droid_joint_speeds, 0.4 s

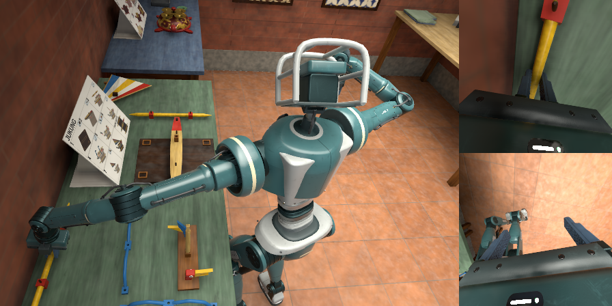R joints 46 89 -18 125 -73 113 -141, 294 -380 291, 0 0 -100, 0 -100 0, 110. L joints 53 91 -95 47 -61 51 -75, 227 794 18, 7 16 -98, -41 -90 -18, 17. Torso joints 395. Base. Camera -467 605 1062, 59 -40 -70, -48 -87 9

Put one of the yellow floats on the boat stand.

[-0.01, 0.02, 0.00, 0.00, 0.01, -0.02, -0.01, 0.00, 0.05, 0.12, 0.09, 0.15, -0.17, 0.08, 0.10, 1.00, 0.000, 0.000, 0.000, 0.000]
